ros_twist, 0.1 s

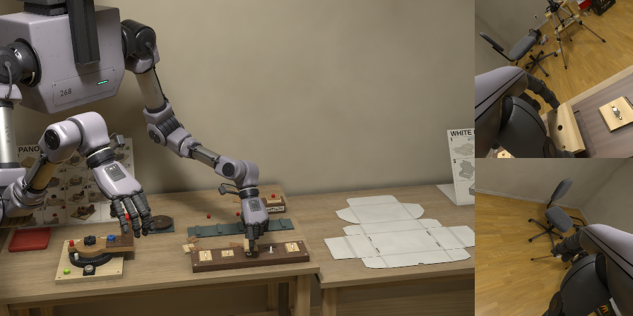R 488 -203 1243, 0 0 -100, 100 0 0, 96, tips 15 -12 123, 26 105 124, 5 106 125, -16 106 122, -40 102 103. L 394 326 906, 1 -1 -100, -83 56 -2, 40, tips 14 -9 124, 24 -82 126, 5 -45 63, -12 -42 56, -28 -40 51. Base. Camera 1451 -933 1879, -61 69 -38, 76 65 -2

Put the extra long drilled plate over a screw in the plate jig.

right_twist: {linear: {x: 0.000, y: 0.000, z: 0.000}, angular: {x: 0.00, y: 0.00, z: 0.00}}
right_gripper: {position: 0.096}
right_thumb: {thumb_x: 0.000, thumb_y: 0.000, thumb_z: 0.000}
right_index: {index_x: 0.000, index_y: 0.000, index_z: 0.000}
right_middle: {middle_x: 0.000, middle_y: 0.000, middle_z: 0.000}
right_ring: {ring_x: 0.000, ring_y: 0.000, ring_z: 0.000}
right_little: {little_x: 0.000, little_y: 0.000, little_z: 0.000}
left_twist: {linear: {x: -0.004, y: -0.009, z: -0.031}, angular: {x: 0.00, y: 0.00, z: 0.00}}
left_gripper: {position: 0.024}
left_thumb: {thumb_x: 0.000, thumb_y: 0.000, thumb_z: 0.000}
left_index: {index_x: 0.000, index_y: 0.000, index_z: 0.000}
left_middle: {middle_x: 0.000, middle_y: 0.000, middle_z: 0.000}
left_ring: {ring_x: 0.000, ring_y: 0.000, ring_z: 0.000}
left_little: {little_x: 0.000, little_y: 0.000, little_z: 0.000}
cmd_vel: {linear: {x: 0.000, y: 0.000}, angular: {z: 0.00}}
